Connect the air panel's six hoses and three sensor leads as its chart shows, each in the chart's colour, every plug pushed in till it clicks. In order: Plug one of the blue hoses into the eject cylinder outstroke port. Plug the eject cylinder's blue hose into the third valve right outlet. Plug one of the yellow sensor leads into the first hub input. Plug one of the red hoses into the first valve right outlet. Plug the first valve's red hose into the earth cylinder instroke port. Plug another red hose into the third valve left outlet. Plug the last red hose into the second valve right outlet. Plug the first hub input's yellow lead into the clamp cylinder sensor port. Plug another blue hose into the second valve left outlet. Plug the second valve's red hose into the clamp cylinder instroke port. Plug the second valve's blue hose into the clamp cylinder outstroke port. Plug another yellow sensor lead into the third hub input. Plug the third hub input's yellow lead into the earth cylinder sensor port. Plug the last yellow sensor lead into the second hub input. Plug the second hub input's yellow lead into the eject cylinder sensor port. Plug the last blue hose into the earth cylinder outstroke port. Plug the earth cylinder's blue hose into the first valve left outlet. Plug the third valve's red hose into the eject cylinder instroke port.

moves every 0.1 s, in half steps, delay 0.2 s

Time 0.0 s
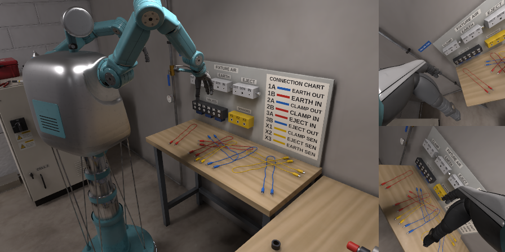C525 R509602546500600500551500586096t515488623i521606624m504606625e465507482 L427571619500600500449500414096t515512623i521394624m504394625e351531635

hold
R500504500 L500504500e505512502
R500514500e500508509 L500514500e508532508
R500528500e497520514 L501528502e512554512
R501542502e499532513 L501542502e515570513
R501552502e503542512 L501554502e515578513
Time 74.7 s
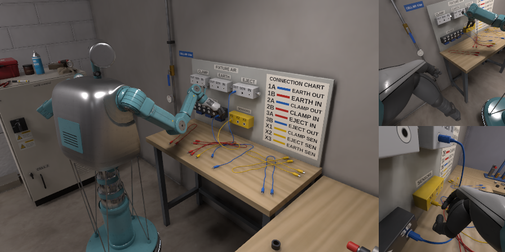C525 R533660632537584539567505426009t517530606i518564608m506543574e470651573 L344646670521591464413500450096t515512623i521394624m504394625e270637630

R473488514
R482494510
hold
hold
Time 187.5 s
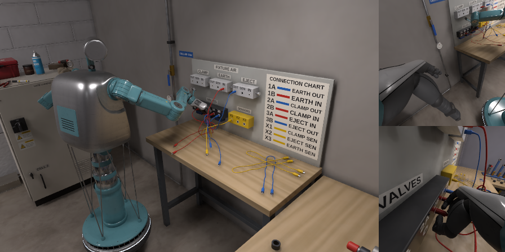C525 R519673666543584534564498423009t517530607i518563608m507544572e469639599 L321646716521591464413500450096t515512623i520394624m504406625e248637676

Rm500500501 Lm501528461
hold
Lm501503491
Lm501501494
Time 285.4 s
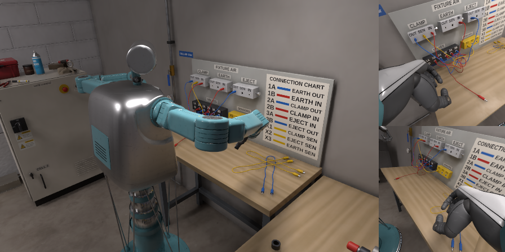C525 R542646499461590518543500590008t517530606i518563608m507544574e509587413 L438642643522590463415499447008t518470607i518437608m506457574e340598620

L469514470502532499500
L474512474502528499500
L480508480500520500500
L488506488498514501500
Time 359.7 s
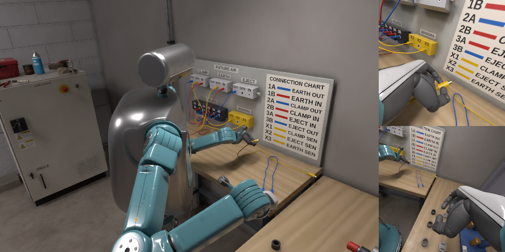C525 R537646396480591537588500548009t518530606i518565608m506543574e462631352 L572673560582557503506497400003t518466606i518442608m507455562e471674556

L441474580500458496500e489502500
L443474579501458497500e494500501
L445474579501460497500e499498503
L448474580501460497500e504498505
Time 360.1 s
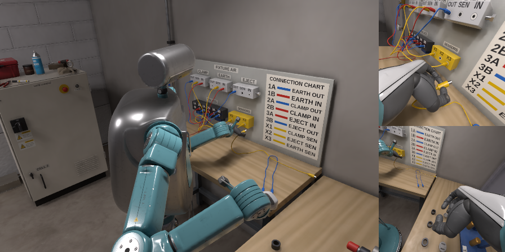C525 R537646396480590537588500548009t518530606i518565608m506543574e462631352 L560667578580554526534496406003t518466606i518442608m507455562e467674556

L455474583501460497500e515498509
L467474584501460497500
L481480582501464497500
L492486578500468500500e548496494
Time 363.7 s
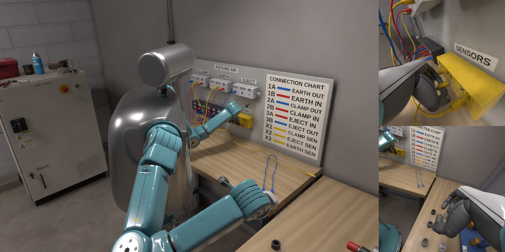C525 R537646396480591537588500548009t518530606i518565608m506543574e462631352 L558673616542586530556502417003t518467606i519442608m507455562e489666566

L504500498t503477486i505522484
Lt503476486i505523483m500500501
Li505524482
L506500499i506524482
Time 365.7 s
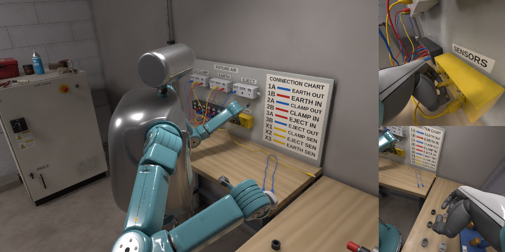C525 R537646397480591537588500548009t518530606i518565608m506543574e462631352 L560673618542586530556502417001t518464606i518442608m507455562e491666566

hold
L499500498t501488493i503514492
L500500500t499500500i500501500
Lt500501500i500499500
Lt500501500i500499500
Lt500502499i500499499
L500500500t500503500i500498500
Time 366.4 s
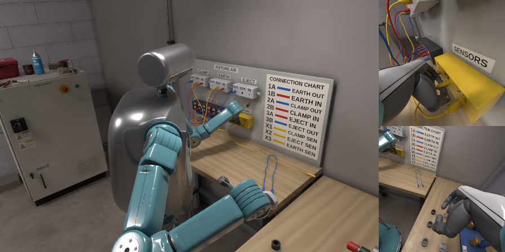C525 R537646396480591537588500548009t518530606i518565608m506543574e462631352 L560673618542586530556502417004t518466606i518440609m507455562e491666566

Lt500505500i500495499m500501504
Lt499505501m500501506
Lt499505501m500500506
Lt499505501i499499500m500500506
Lm499500506
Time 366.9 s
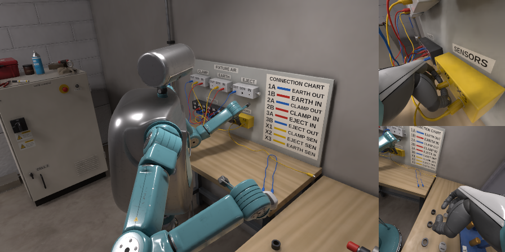C525 R537646396480591537588500548009t518530606i518565608m506543574e462631352 L560673618542586530556502417009t518470606i518436607m507456567e491666566

hold
Lt499504501
L498498496i499499501
L498494495m500500501
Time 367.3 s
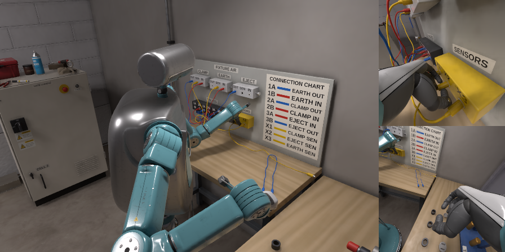C525 R537646397480591537588500548009t518530606i518565608m506543574e462631352 L560673618542586530556502417010t518471606i518436607m506456573e491666566

L494488492
L492482486i500501500
L492480477501504502500t500501501
L494480466501508502500t501497500
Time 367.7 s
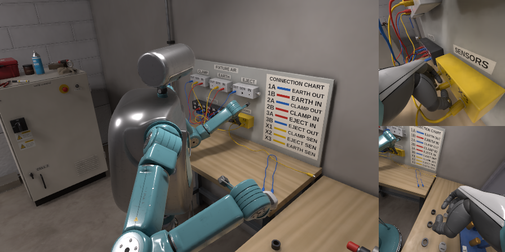C525 R537646396480591537588500548009t518530606i518565608m506543574e462631352 L559671617542586530555501417013t517474606i517435608m506456574e490666566

L498486451500514500500
L504494435498520501500t501497499
L512504418498526501500
L521512408499532503500t500499500
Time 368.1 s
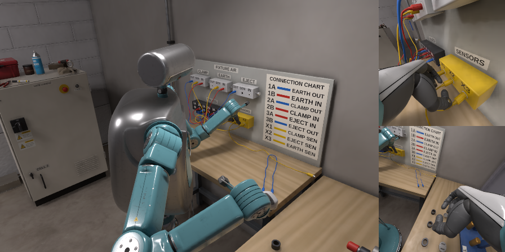C525 R537646396480591537588500548009t518530606i518565608m506543574e462631352 L558668608544586527549502413011t517472607i517436608m506456574e489668563

L524516400499534503500
L525518397498536501500
L524518396498536501500e485512471
L524518396498536501500e490508476
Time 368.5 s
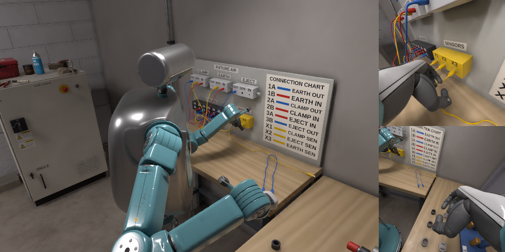C525 R537646396480591537588500548009t518530606i518565608m506543574e462631352 L562670588547587516528502404009t518470606i517436608m506456574e485671555

L527518397499536503500e492506477
L527518397499538503500e495504474
L526518399498536501500e498504475
L524518404498534501500e499504477
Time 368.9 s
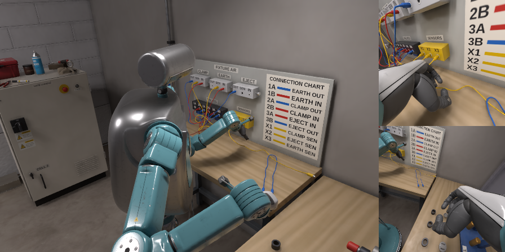C525 R537646396480591537588500548009t518530606i518565608m506543574e462631352 L568674565548587503502502400009t518470606i517436608m506456574e484672550

L521514419498530501500e503502481
L517512434498524501500e504500485
L511508451498516501500
L508506468500512500500
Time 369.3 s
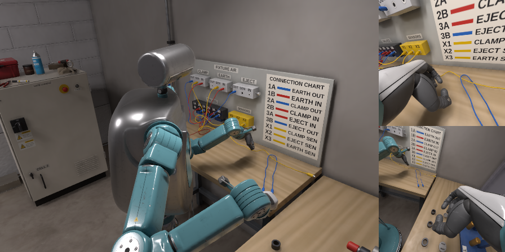C525 R537646396480591537588500548009t518530606i518565608m506543574e462631352 L572677546547588491479501402009t518470606i517436608m506456574e484673546

L504502485
hold
L500500500
hold
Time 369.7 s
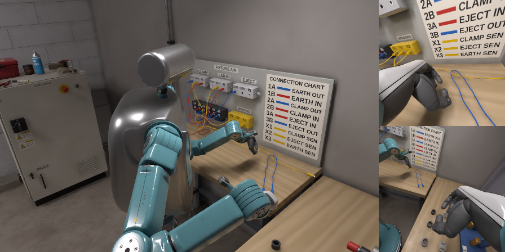C525 R537646396480591537588500548009t518530606i518565608m506543574e462631352 L574678540546588488472501404009t518470606i517436608m506456574e485673544

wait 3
B508501493
B520501482
B528501475
B525501478
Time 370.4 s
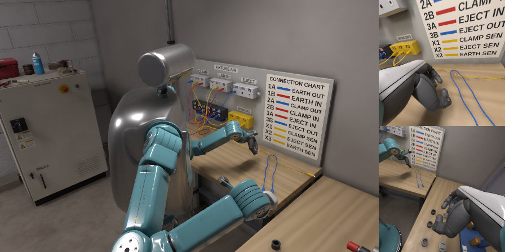C525 R537646396481591538588499547009t518530606i518565608m506543574e462631352 L576678539546588487471501404009t518470606i517436608m506456574e490673544

hold
hold
hold
hold
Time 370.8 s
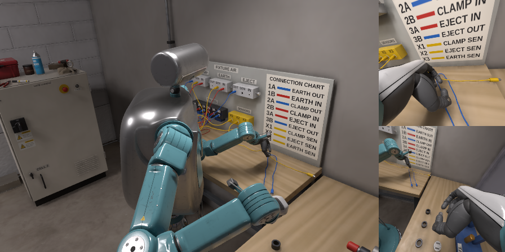C525 R542646392482590539591500542009t518530606i518565608m506543574e464631353 L588679533545588485466501406009t518470606i517436608m506456574e499673543

hold
hold
hold
hold
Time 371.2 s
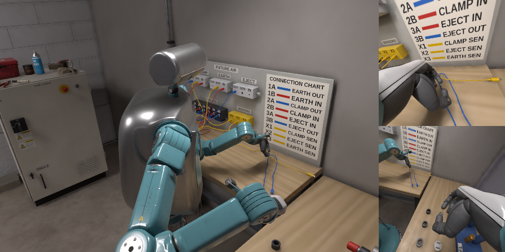C525 R541646392482591539591500542009t518530606i518565608m506543574e464631353 L587679534545588485466501406009t518470606i517436608m506456574e498673543

L502500499t500501500i500499500
L510502498500504500500t500502500i500498500
L522504495500506500500
L542506490500512500500e534488522
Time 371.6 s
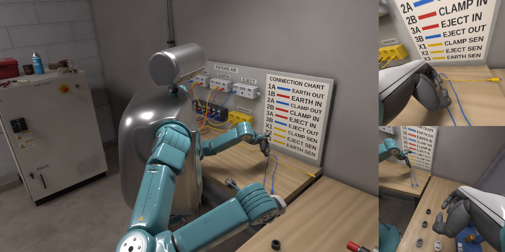C525 R541646392482591539591500542009t518530606i518565608m506543574e464631353 L588679533545588484465501406010t517471606i518435608m506456574e499673544

L558508483500518500500t500501500e554478544
L579510481501524502500e571466556
L593514477499528503500e576458543
L603514477499530503500e572458519
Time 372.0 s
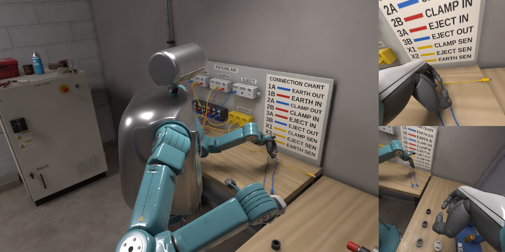C525 R541646392482591539591500542009t518530606i518565608m506543574e464631353 L599680530542588480454502411012t517472606i518434608m506456574e509668551

L604516474498532501500e565460500
L595520474498530501500e563456503
L583528479500526500500e555458502
L564534487500520500500e539468494
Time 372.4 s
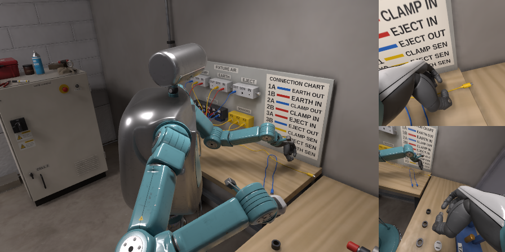C525 R541646392482591539591500542009t518530606i518565608m506543574e464631353 L620684524535589471436500423012t517472606i518434608m506456574e524659552

L545538489500514500500e525480487
L525538491499508498500
L513536494499504498500
L503530497
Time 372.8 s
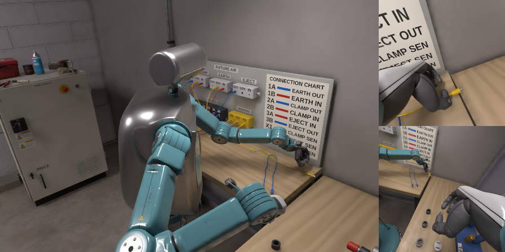C525 R541646392482591539591500542009t518530606i518565608m506543574e464631353 L630692522532589468429500430012t517472606i518434608m506456574e530654551

L500520500
L500510500
hold
L500500500
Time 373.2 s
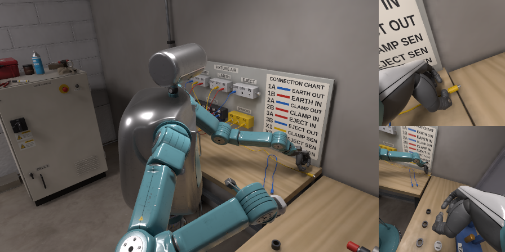C525 R541646392482591539591500542009t518530606i518565608m506543574e464631353 L631696522532589468428500430012t517472606i518434608m506456574e530655549

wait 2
L505504496
L509508490
L512512484
L515516480
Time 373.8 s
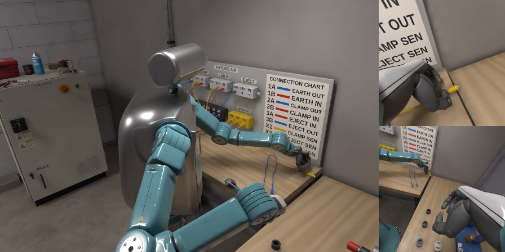C525 R541646392482591539591500542009t518530606i518565608m506543574e464631353 L631697521532589468428500430012t517472606i518434608m506456574e531654548

L513520485
L507522490
L503522497
L501520497
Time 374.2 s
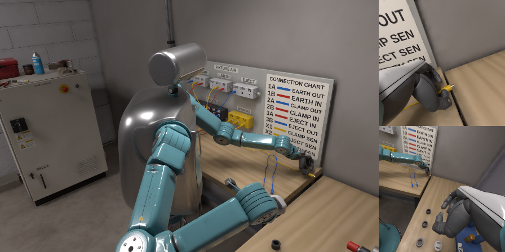C525 R541646392482591539591500542009t518530606i518565608m506543574e464631353 L634701518532589468428500430012t517472606i518434608m506456574e533652544

L500518500
L501512502
L501506502
hold
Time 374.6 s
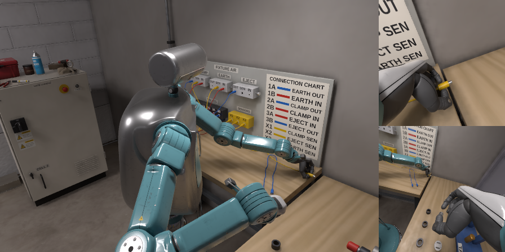C525 R541646392482591539591500542009t518530606i518565608m506543574e464631353 L634704518532589467428500430012t517473606i518434608m506456574e533652542

hold
Lt500495500i500505500
hold
Li501505500
Li501505500
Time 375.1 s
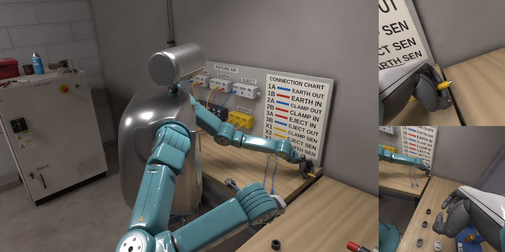C525 R541646392482591539591500542009t518530606i518565608m506543574e464631353 L634704518532589467428500430008t518470606i518437608m506456574e533652542

Lt500498500i501505500
Li500505500
Lt500501499i500501499
Lt500497498i500504497m500500498
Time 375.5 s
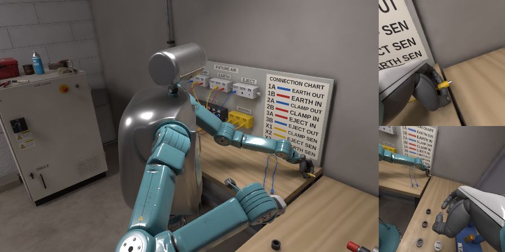C525 R541646392482591539591500542009t518530606i518565608m506543574e464631353 L634704518532589467428500430004t518468606i519441608m506456574e533652542

Lt500494497i501506496m500500497
Lt500493497m500500497
Lt500493497i501508497m500500497
Lm500500497
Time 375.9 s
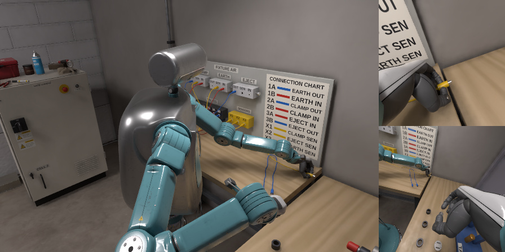C525 R541646392482591539591500542009t518530606i518565608m506543574e464631353 L634705518532589468428500430002t518466605i518442607m506456571e533652542

Lm500500497
Lm500500497
hold
Lt501493497i502509496m500500497
L500500500t501492497m500500497
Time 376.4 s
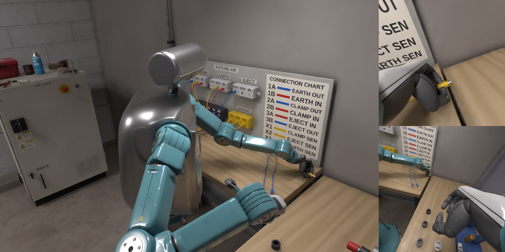C525 R541646392482591539591500542009t518530606i518565608m506543574e464631353 L634705518532589468428500430002t518466605i518442607m506456567e533652542

L498496501t501492496
L496488502497500499500t500493497i501508496m500499498
L496480506494498496500t500497498i500505497
L491470510490498493500t500498499i500504498m500499498
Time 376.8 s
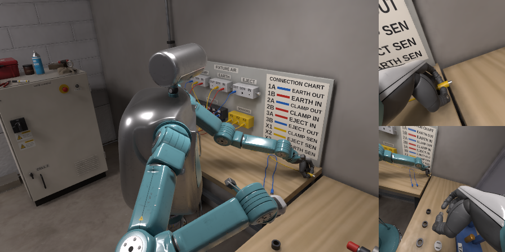C525 R541646392482591539591500542009t518530606i518565608m506543574e464631353 L634704518532589467428500430002t518466606i519442608m506456564e533653543

L484464514489498490500
L475456518485496487500i501505498
L468452521485492485500t500497498i501506497e456528543
L460450519486484484500t500495498i501507497m500500501e452528536
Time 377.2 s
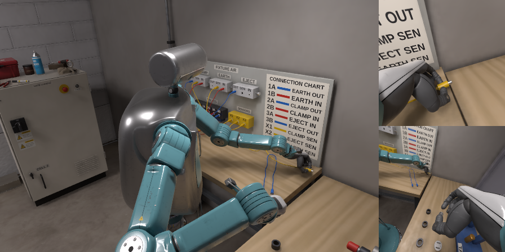C525 R541646392482591539591500542009t518530606i518565608m506543574e464631353 L631696520539583461430499429003t518466606i518441608m506455562e527657550

L456450519486478484500t500494497i501508496
L448450516487474486500t501493497i502509496
L444450516491468489500t501492496i502509495
L441450515493466490500i502510495
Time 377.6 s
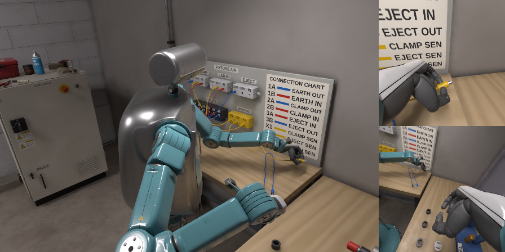C525 R541646392482590539591500542009t518530606i518565608m506543574e464631353 L622685524554574460441499420003t518466606i518442608m506455563e516664555

L441450515493464490500e471516493
L440450513493464490500e480508500
L443450514495464489500e487508495
L445452513496464491500e494504496
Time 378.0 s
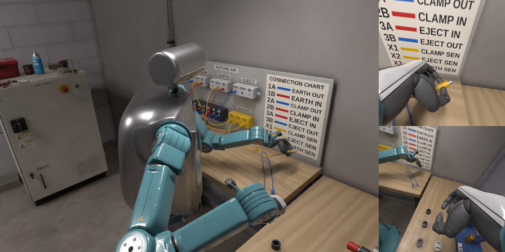C525 R541646392482591539591500542009t518530606i518565608m506543574e464631353 L610674528568568471462498407002t518466606i519442608m506455563e509667554

L448456510496466491500e500500496
L456460508499472492500
L466470506498478495500
L476478504498484496500
